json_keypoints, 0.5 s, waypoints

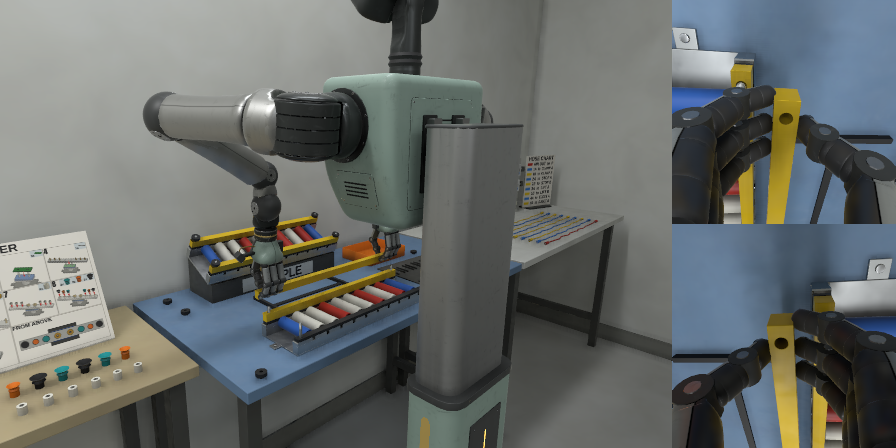R 439 -399 115, 9 0 -100, -100 0 -9, 13, tips 0 -17 145, 23 15 146, 0 14 147, -23 14 147. L 441 79 115, 9 0 -100, 100 0 9, 14, tips 0 16 144, 23 -15 147, 0 -15 146, -23 -15 146. Base. Camera -538 745 579, 70 -67 -23, -69 -73 0
{"right": {"points": [427.8, -399.0, 234.8, 455.5, -399.0, 116.8, 422.2, -399.1, 113.7], "thumb": [0.0, -16.7, 144.7], "index": [23.0, 14.8, 146.5], "middle": [0.0, 14.5, 146.7], "ring": [-23.0, 14.2, 146.7]}, "left": {"points": [430.9, 79.7, 234.4, 458.2, 79.2, 116.3, 424.7, 79.2, 113.4], "thumb": [0.0, 16.1, 144.4], "index": [23.0, -14.9, 146.6], "middle": [0.0, -15.3, 146.0], "ring": [-23.0, -15.3, 146.0]}, "base": [0.0, 0.0, 0.000]}

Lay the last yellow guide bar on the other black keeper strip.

{"right": {"points": [292.7, -397.3, 232.0, 308.3, -397.5, 112.6, 288.3, -397.7, 111.6], "thumb": [0.0, -4.9, 140.0], "index": [23.0, 9.7, 144.8], "middle": [0.0, 8.0, 144.6], "ring": [-23.0, 6.5, 143.8]}, "left": {"points": [294.6, 83.2, 231.1, 309.6, 83.2, 111.6, 289.3, 83.1, 110.8], "thumb": [0.0, 4.5, 139.9], "index": [23.0, -6.7, 144.0], "middle": [0.0, -10.4, 144.4], "ring": [-23.0, -10.1, 144.3]}, "base": [0.0, -0.1, 0.000]}
